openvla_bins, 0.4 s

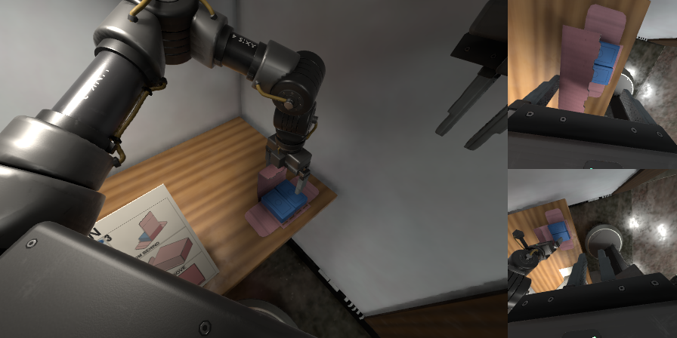R 250 -45 246, 0 64 77, 62 60 -50, 22. L 85 20 587, 0 64 77, 63 60 -50, 110. Base. Head 20 50. Camera 626, 0 -64 -77

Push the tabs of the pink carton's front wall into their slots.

128 128 128 128 128 128 51 148 156 130 128 128 128 255 128 128 128 128 128
